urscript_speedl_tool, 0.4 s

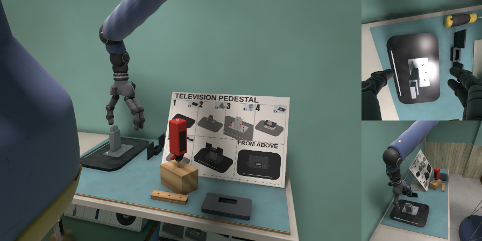R -240 335 1068, 1 100 -4, 87 -3 -50, 127, tips 0 -76 177, 15 73 178, -15 73 178. Base. Camera 1290, 0 29 96, 100 1 0

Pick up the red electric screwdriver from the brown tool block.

speedl(in_tool([-0.046, 0.187, -0.112, 0.03, -0.26, 0.19]), a=5)
rq_move(88)
set_thumb([0.000, 0.021, 0.002])
set_index([0.000, -0.036, 0.001])
set_middle([0.000, -0.036, 0.001])
set_base([0.000, 0.000, 0.000])
